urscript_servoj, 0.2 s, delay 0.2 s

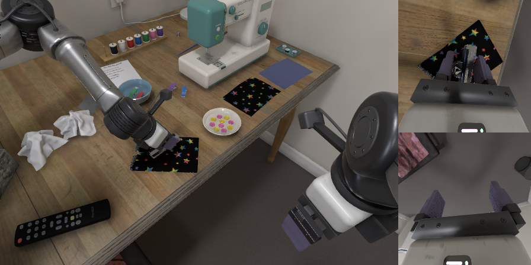R joints -34 133 30 102 122 -69 138, 507 -353 269, 5 3 -100, 95 -30 4, 94. L joints 94 24 -114 112 -131 71 101, 531 58 62, 56 0 -83, 0 -100 0, 43. Torso joints 289. Base. Camera 284 -330 590, 47 48 -74, 73 -69 2
servoj([-0.5984, 2.3225, 0.5264, 1.7832, 2.1344, -1.2057, 2.4130]) # right
rq_move(0) # right
servoj([1.6455, 0.4119, -1.9923, 1.9518, -2.2904, 1.2341, 1.7706]) # left
rq_move(138) # left
set_torso([0.289])
set_base([0.000, 0.000, 0.0000])

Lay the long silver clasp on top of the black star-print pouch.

servoj([1.6377, 0.4111, -1.9949, 1.9504, -2.2982, 1.2322, 1.7731]) # left
rq_move(154) # left
